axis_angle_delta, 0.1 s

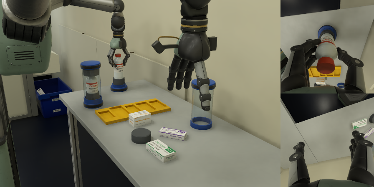R 443 -504 326, 0 0 -100, 0 100 0, 126, tips 0 -75 145, 23 74 147, 0 74 147, -23 74 147. L 489 504 157, -2 -1 -100, 100 3 -2, 47, tips 0 31 145, 23 -25 146, 0 -34 147, -23 -24 146. Base. Camera 129 -1132 574, 27 90 -34, 96 -29 -1

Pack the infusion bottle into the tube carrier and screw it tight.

right position: 0.0 0.0 0.0; rotation: 0.23 -0.97 -0.07 0.1
left position: 0.0 0.0 -0.5; rotation: -0.11 -0.97 -0.22 0.1; gripper: 3.2; thumb: 0.0 -2.7 -0.9; index: 0.0 1.4 -0.4; middle: 0.0 1.8 -0.4; ring: 0.0 1.3 -0.4
base: 0.0 0.0 0.0
